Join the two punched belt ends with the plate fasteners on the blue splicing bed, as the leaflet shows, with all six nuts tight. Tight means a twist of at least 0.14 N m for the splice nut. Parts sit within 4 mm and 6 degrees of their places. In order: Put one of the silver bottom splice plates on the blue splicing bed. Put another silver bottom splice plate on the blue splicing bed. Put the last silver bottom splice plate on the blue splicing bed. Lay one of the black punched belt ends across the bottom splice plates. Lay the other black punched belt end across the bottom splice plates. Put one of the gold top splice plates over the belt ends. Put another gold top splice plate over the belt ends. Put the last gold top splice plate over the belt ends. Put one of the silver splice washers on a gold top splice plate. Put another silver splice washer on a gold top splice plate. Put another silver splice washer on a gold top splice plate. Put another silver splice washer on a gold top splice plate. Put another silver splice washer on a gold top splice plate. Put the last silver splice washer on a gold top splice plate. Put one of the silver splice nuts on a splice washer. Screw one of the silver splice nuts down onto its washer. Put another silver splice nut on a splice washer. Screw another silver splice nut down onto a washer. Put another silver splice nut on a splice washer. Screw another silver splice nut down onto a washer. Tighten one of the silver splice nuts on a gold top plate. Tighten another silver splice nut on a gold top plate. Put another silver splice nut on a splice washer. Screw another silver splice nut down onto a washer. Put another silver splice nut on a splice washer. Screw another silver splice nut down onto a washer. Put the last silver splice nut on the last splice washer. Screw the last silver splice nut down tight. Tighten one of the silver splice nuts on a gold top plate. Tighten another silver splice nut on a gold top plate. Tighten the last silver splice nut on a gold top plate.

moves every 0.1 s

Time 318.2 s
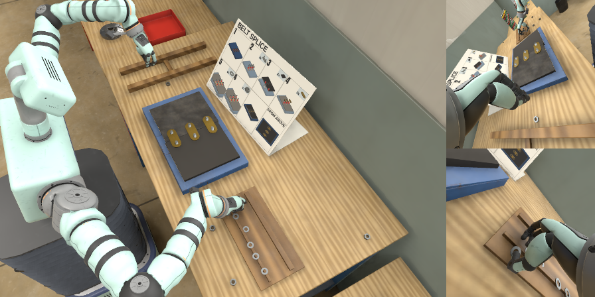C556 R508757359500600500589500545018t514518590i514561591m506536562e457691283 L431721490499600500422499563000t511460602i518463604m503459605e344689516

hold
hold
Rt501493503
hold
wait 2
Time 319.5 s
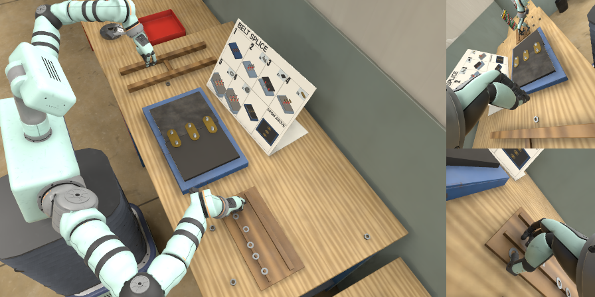C556 R508758359500600499589500545021t514515590i514561591m506536562e457691283 L431721490499600500422499563000t511460602i518463604m503459605e344689516

hold
hold
Rt500501501
hold
hold
Rt500501500
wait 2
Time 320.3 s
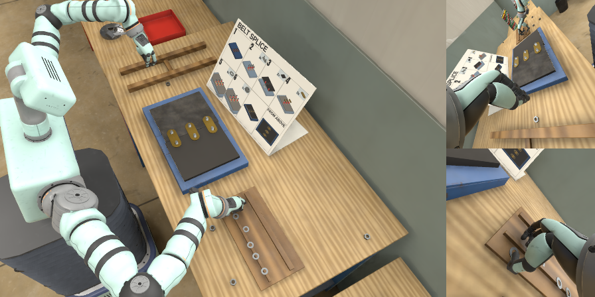C556 R508758359500600500589500545019t514517590i514561591m506536562e457691283 L431721490499600500422499563000t511460602i518463604m503459605e344689516

R498499499
hold
R497499499
R497499499
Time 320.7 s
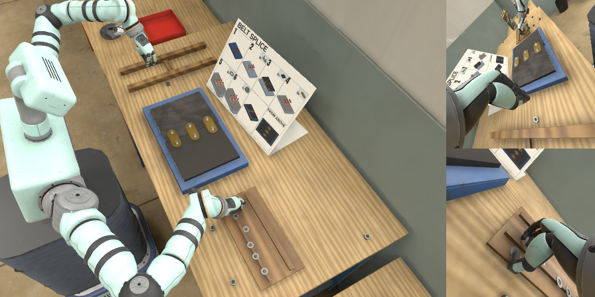C556 R507758359500600500589500545019t514518590i514561591m506536562e457691283 L431721490499600500422499563000t511460602i518463604m503459605e344689516

R498499499t500500501
R498499499
hold
Rt500499501
hold
hold
Rt500498500
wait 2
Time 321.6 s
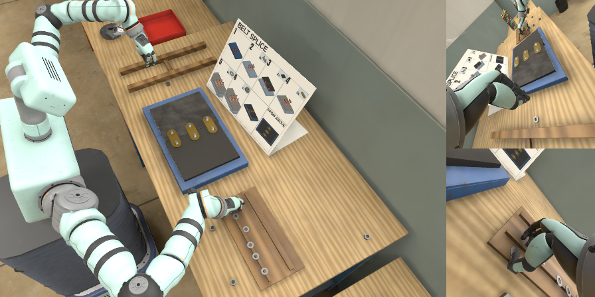C556 R506758358500600500589500545019t514518590i514561591m506536562e456690283 L431721490499600500422499563000t511460602i518463604m503459605e344689516

hold
hold
Rt500499501
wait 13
Rt501499500
hold
hold
hold
hold
hold
hold
hold
R499493500500498500500
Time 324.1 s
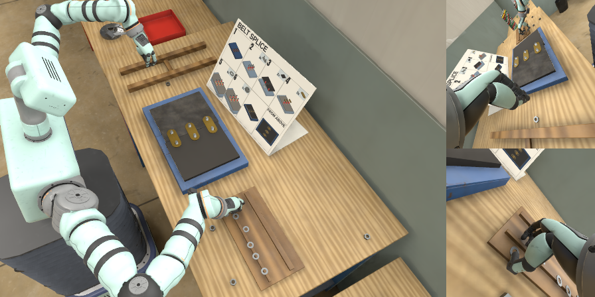C556 R506758358500600500589500545020t514517590i514561591m506536562e456690283 L431721490499600500422499563000t511460602i518463604m503459605e344689516

R499488500500495500500t499500500
R498487499500490500500
R497489499500486500500
R497492499500483500500
